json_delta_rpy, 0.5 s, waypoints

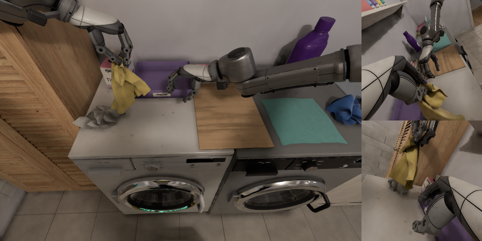R 623 9 134, 0 41 -91, 47 80 36, 45, tips 14 21 134, 25 81 136, 6 82 135, -11 82 132. L 591 177 284, 4 -9 -100, -36 93 -10, 0, tips 19 -51 131, 25 -64 136, 6 -60 134, -11 -57 131. Base. Head 0 49. Camera 134 1 552, 66 0 -76, 0 -100 0

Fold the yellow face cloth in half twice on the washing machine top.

{"right": {"position": {"x": -0.3, "y": 5.6, "z": 24.6}, "rotation": {"roll": -1.9, "pitch": 14.2, "yaw": -12.2}, "grip": 0.49, "thumb": {"thumb_x": -0.3, "thumb_y": -3.0, "thumb_z": 0.0}, "index": {"index_x": 0.0, "index_y": 2.4, "index_z": 0.0}, "middle": {"middle_x": 0.0, "middle_y": 2.5, "middle_z": 0.0}, "ring": {"ring_x": 0.0, "ring_y": 3.1, "ring_z": 0.0}}, "left": {"position": {"x": 0.0, "y": 0.0, "z": 0.1}, "thumb": {"thumb_x": 1.0, "thumb_y": -16.0, "thumb_z": -8.0}, "index": {"index_x": -2.9, "index_y": 17.1, "index_z": -7.0}, "middle": {"middle_x": -0.3, "middle_y": 5.1, "middle_z": -2.2}, "ring": {"ring_x": 0.0, "ring_y": 0.1, "ring_z": 0.0}}, "base": {"forward": 0.1, "left": -0.1, "turn_left": 0.0}}
